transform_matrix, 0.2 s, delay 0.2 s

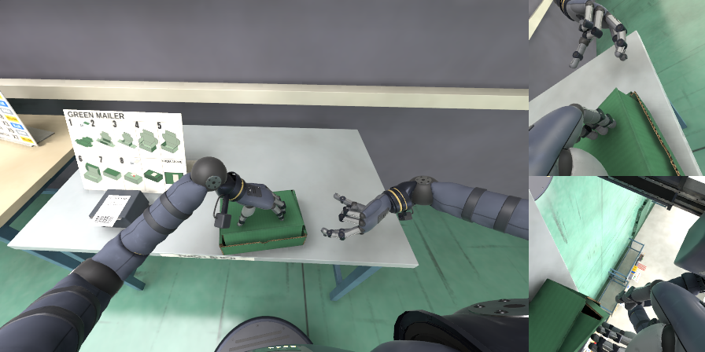R 382 -251 146, 57 75 -34, -81 57 -11, 96, tips 15 -12 123, 24 106 124, 6 107 125, -10 40 66, -22 39 59. L 411 -54 124, 0 0 -100, -1 100 0, 96, tips 15 12 123, 21 -106 124, 4 -106 125, -12 -107 122, -28 -104 102. Base. Head -10 48. Camera 127 -14 626, 66 -12 -74, -17 -98 0
right matrix: -0.112 -0.811 0.574 0.382 -0.337 0.575 0.746 -0.251 -0.935 -0.110 -0.338 0.146; gripper: 0.096; thumb: 0.015 -0.012 0.123; index: 0.024 0.106 0.124; middle: 0.006 0.107 0.125; ring: -0.010 0.040 0.066; little: -0.022 0.039 0.059
left matrix: -1.000 -0.013 -0.002 0.411 -0.013 1.000 0.000 -0.054 0.002 0.000 -1.000 0.124; gripper: 0.096; thumb: 0.015 0.012 0.123; index: 0.021 -0.106 0.124; middle: 0.004 -0.106 0.125; ring: -0.012 -0.107 0.122; little: -0.028 -0.104 0.102
base: 0.000 0.000 0.000
head: -0.174 0.839

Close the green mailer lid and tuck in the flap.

right matrix: -0.113 -0.811 0.574 0.382 -0.337 0.575 0.746 -0.251 -0.935 -0.109 -0.338 0.146; index: 0.024 0.105 0.124; middle: 0.006 0.106 0.126
left matrix: -1.000 -0.013 -0.001 0.408 -0.013 1.000 -0.001 -0.054 0.001 -0.001 -1.000 0.104; little: -0.028 -0.104 0.103
head: -0.173 0.838
